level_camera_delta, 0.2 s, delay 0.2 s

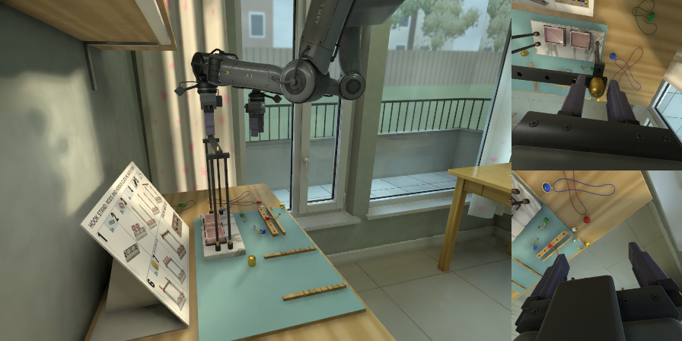R 5 165 1078, 0 100 0, 24 0 97, 94. L -158 129 881, 0 100 0, -20 0 98, 34. Base. Camera 472, -1 30 96, 100 2 0

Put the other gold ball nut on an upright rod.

R500500500 L501480499506499508508 B500500500
